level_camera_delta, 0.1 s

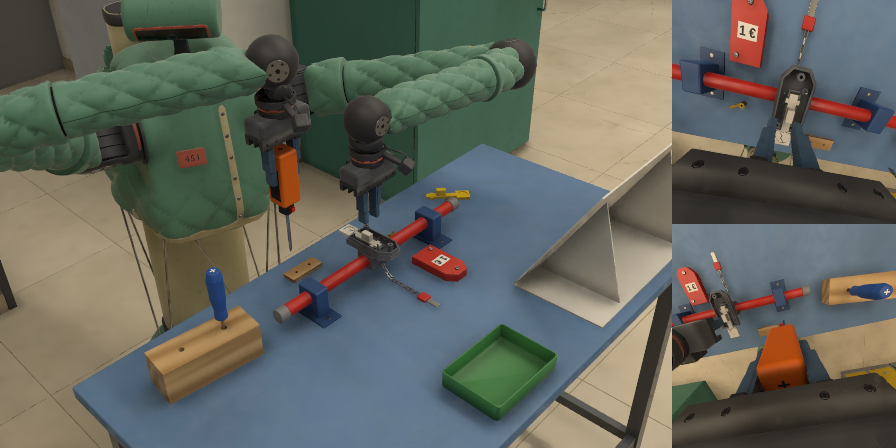R -125 670 1173, 0 100 1, -71 1 -71, 42. L 28 830 1276, 0 100 1, -71 1 -70, 21. Base. Camera 959, -3 56 83, 100 5 0

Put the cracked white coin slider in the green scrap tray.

R500498502500500500490 L496499493499500500510 B500500500
